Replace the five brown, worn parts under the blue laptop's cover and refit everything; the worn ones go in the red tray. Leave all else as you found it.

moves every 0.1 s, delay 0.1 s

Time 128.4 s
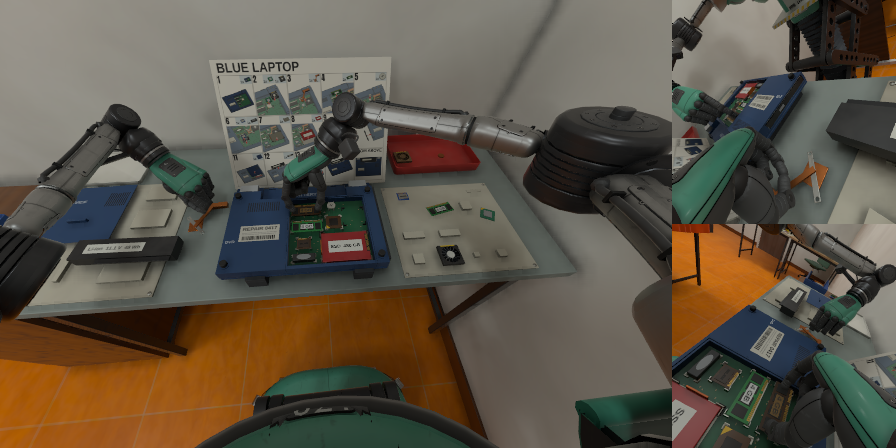C553 R486602340503598479400501490027t515518625i515576626m506544563r490542556l478542551e573541305 L420613343507600496411509544000t518461606i519449608m507456568r490459560l478459555e407559279 E494546

R500485500t500510499i501491499
R500490500t500511498i501490498e501492500
Rt500512498i501488498m500501499
Rt501514497i502487498r500501499l500500499
Rt501516497i502485498
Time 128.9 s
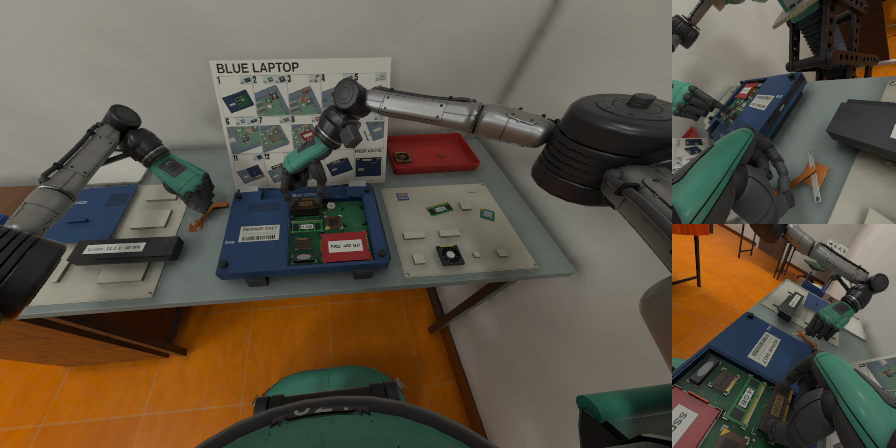C553 R486598340503598479400501491027t515518625i515576625m506545564r490542557l479542552e573539305 L420613343507600496411509544000t518461606i519449608m507456568r490459560l478459555e407560279 E494546

R501499500500501500500t501517496i502484497
R509494503500505500500
R520489507500509501500
R535492514500516501500
R546499518499521500500
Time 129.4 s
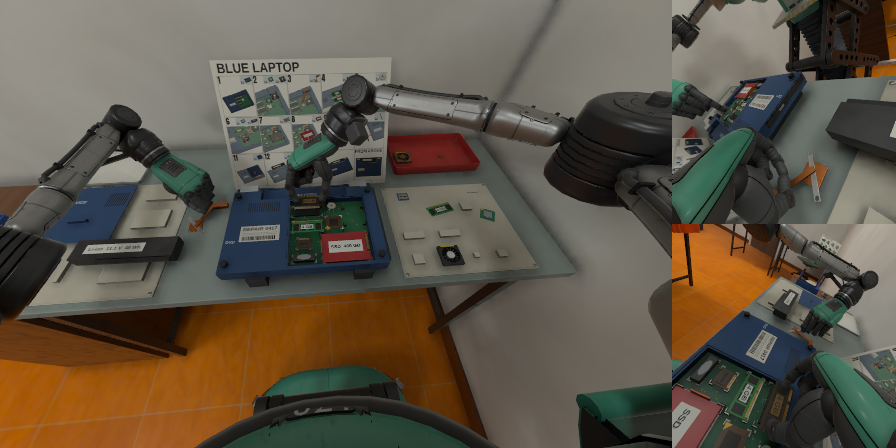C553 R495596343499598479400500505027t515519625i516577626m506545563r490543556l478542551e582537302 L420613343508600496411509544000t518461606i519449608m507456568r490459560l478459555e407560279 E494546

R551502520499523500500e541494481
R552502520499524501500e539493479
R551501520500524501500e535495478
R551502520500524500500e530496478
R551502520499524500500e526496479
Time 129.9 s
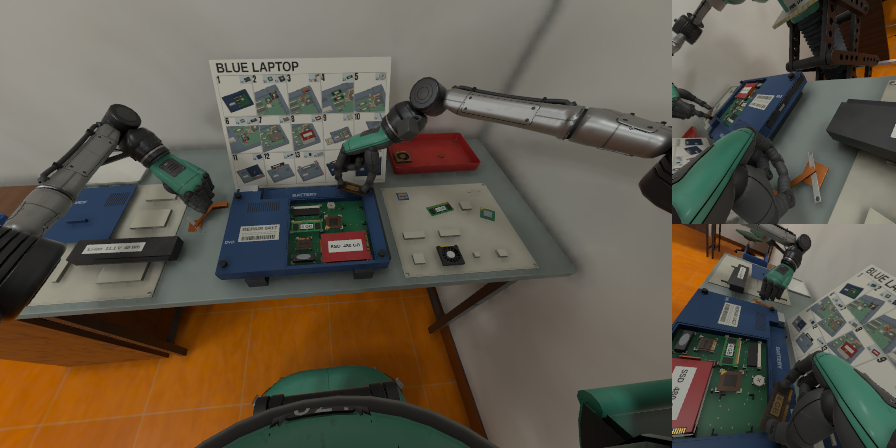C553 R522597354489597480412500547027t515519625i516577626m506545563r490543556l478542551e601535291 L419614343507600496411509544000t518461606i519449608m507456568r490459560l478459555e407559279 E494546

R551502520499524500500e523497480
R549503523500525500500e519497482
R547503527500526500500e514497485
R543503531500526500500e506497494
R539504535500525500500
